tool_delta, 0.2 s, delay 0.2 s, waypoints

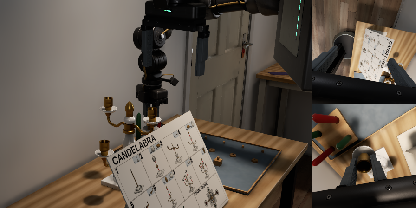R -2 528 1446, 0 100 0, 66 0 -76, 29. L 39 199 872, 0 100 0, -83 0 55, 110. Camera 1507, 1 31 95, 100 -3 0

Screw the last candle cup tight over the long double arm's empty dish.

R499499500500500605489 L501500500
